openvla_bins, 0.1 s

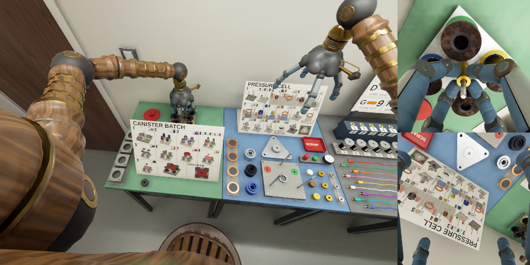R 424 -168 701, 0 57 82, -95 -25 18, 195, tips 0 -110 179, 109 0 179, 0 109 179, -109 0 179. L -93 -125 1045, 0 57 82, 98 17 -12, 20, tips 0 19 178, 20 0 178, 0 -21 178, -20 0 178. Base. Camera 1716, 0 -57 -82

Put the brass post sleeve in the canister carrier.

128 128 128 128 128 128 255 128 128 128 128 128 128 128 128 128 128 128 128 128 128 128 128 128 128 34 128 129 128 129 128 128 128 128 128 127 128 128 128 128 128
